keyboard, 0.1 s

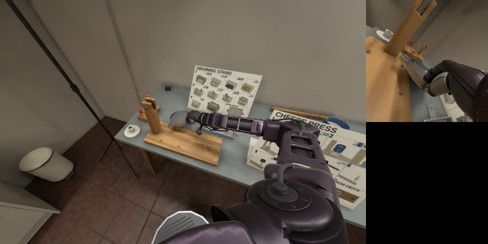R 32 524 467, -23 94 26, -62 -35 70, 0, tips 13 36 103, 19 45 105, 5 44 105, -9 36 47, -18 35 42. Base. Head -24 48. Camera 624, 0 74 67, 100 0 0

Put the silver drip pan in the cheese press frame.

> s8 i1 q3 j1
